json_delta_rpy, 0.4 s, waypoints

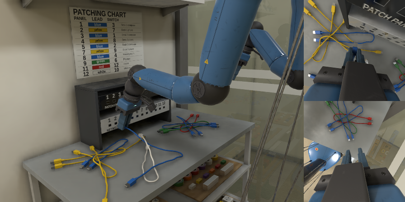R 383 -339 261, 38 7 -92, 56 -81 17, 24. L 588 173 114, 39 7 -92, 18 -98 0, 14. Base. Camera -140 761 437, 67 -70 -24, -73 -69 -4

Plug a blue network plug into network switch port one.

{"right": {"position": {"x": 0.7, "y": -0.4, "z": -0.1}, "rotation": {"roll": -0.3, "pitch": 0.1, "yaw": -0.1}}, "left": {"position": {"x": 39.0, "y": 1.3, "z": -6.7}, "rotation": {"roll": 0.2, "pitch": -1.1, "yaw": -9.9}, "grip": 0.00}, "base": {"forward": -0.6, "left": 0.4, "turn_left": 0.0}}
